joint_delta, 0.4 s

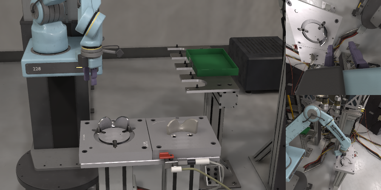R joints -35 42 -22 96 6 54 49, 571 182 918, 0 -1 -100, -87 -50 0, 36. Torso joints 518. Base. Camera 1980 210 1508, -91 9 -42, 9 100 0

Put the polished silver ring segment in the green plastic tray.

R468552472456547505620500
